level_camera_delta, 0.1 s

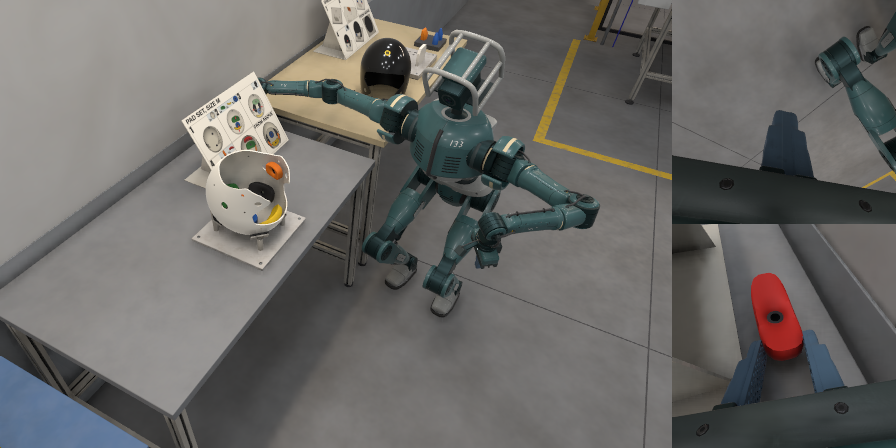R -390 1108 1776, -59 54 -61, -79 -20 58, 36. L 487 1105 1042, 11 97 23, -13 -22 97, 0. Base. Camera 1151, 3 68 74, 100 -4 0

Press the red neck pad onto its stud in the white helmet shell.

R504499506500500500464 L500500500 B500500500
